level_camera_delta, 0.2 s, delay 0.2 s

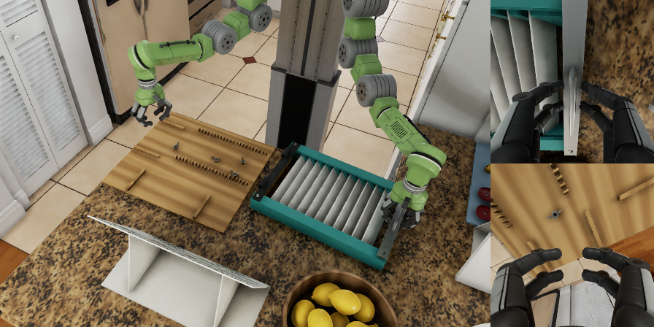R -286 939 1100, 0 100 0, -78 0 -63, 27, tips 18 -21 130, 18 22 131, -18 22 131, -18 -21 131. L 484 983 737, 2 100 3, 86 -1 -50, 22, tips 18 19 145, 18 -19 145, -18 -19 146, -18 19 146. Base. Camera 1053, 2 72 69, 100 -3 0

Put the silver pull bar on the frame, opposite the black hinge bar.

R500500500500500500499t500500500i500500500m500500500r500500500 L500503501498500501485t500483493i500526489m500529486r500472486 B500500500
